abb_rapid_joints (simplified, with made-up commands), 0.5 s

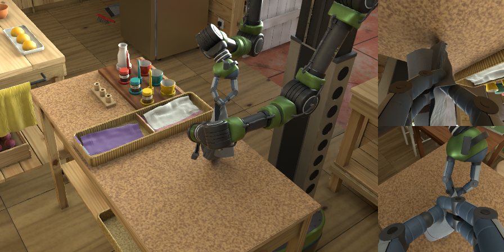R joints -19 -6 127 55 -101 61, 423 39 299, 46 52 -72, 78 -62 6, 0, tips 0 -3 142, 12 3 145, -12 4 145. L joints -1 19 75 58 -95 142, 508 68 182, -52 -39 -76, 53 -85 8, 0, tips 0 5 146, 12 -2 147, -12 -5 148. Torso joints 756. Base. Camera 1273 999 1183, -47 -63 -61, -82 57 3
T_ROB_R: MoveAbsJ [-19.0,-6.5,127.5,54.6,-101.5,61.0], v10, fine, tool0;
T_ROB_R: g_MoveTo 0.0;
T_ROB_R: Set_thumb [0.0,-3.1,141.6];
T_ROB_R: Set_index [11.5,3.2,144.5];
T_ROB_R: Set_middle [-11.5,3.8,144.7];
T_ROB_L: MoveAbsJ [-0.6,19.4,75.3,58.1,-95.3,141.8], v10, fine, tool0;
T_ROB_L: g_MoveTo 0.0;
T_ROB_L: Set_thumb [0.0,4.9,146.1];
T_ROB_L: Set_index [11.5,-2.2,146.9];
T_ROB_L: Set_middle [-11.5,-4.7,147.9];
Set_torso [755.6];
Set_base [0.0,0.0,0.0];

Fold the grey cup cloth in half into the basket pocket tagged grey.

T_ROB_R: MoveAbsJ [-19.7,-4.5,124.5,49.1,-104.8,41.3], v50, fine, tool0;
T_ROB_R: Set_thumb [0.0,9.2,134.7];
T_ROB_R: Set_index [11.5,-7.7,139.0];
T_ROB_R: Set_middle [-11.5,-7.6,138.9];
T_ROB_L: MoveAbsJ [0.9,21.0,77.7,54.4,-95.2,139.0], v80, fine, tool0;
T_ROB_L: Set_thumb [0.0,-18.5,132.9];
T_ROB_L: Set_index [11.5,15.3,137.8];
T_ROB_L: Set_middle [-11.5,15.7,137.4];
Set_base [-0.1,0.0,0.0];
